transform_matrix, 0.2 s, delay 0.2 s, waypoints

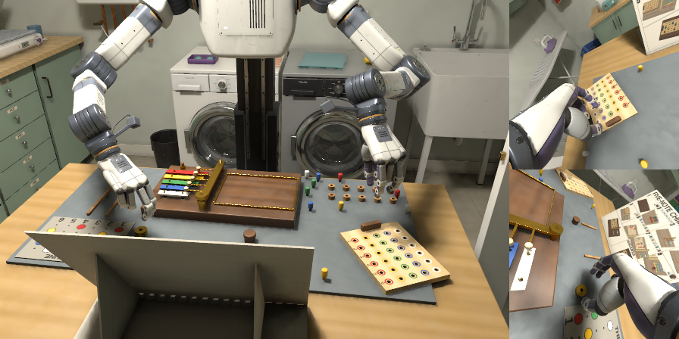R 617 -197 931, 0 0 -100, 53 85 0, 50, tips 15 14 124, 24 79 125, 6 80 125, -10 40 66, -21 39 59. L 561 341 988, -1 0 -100, -91 -41 0, 12, tips 11 -26 124, 21 -72 125, 6 -34 78, -12 -67 121, -18 -33 68. Base. Camera 1418 181 1490, -87 -11 -48, -12 99 -2
right matrix: -0.850 0.527 0.000 0.617 0.527 0.850 0.000 -0.197 0.000 0.000 -1.000 0.931; gripper: 0.050; thumb: 0.015 0.014 0.124; index: 0.024 0.079 0.125; middle: 0.006 0.080 0.125; ring: -0.010 0.040 0.066; little: -0.021 0.039 0.059
left matrix: 0.408 -0.913 -0.005 0.561 -0.913 -0.408 -0.001 0.341 -0.001 0.005 -1.000 0.988; gripper: 0.012; thumb: 0.011 -0.026 0.124; index: 0.021 -0.072 0.125; middle: 0.006 -0.034 0.078; ring: -0.012 -0.067 0.121; little: -0.018 -0.033 0.068
base: 0.000 0.000 0.000

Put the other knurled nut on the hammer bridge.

right matrix: -0.848 0.529 0.005 0.617 0.529 0.848 -0.005 -0.198 -0.007 -0.002 -1.000 0.920; index: 0.024 0.080 0.125
left matrix: 0.399 -0.917 0.000 0.561 -0.917 -0.399 -0.003 0.341 0.002 0.001 -1.000 0.988; gripper: 0.011; middle: 0.006 -0.033 0.079; ring: -0.012 -0.066 0.121
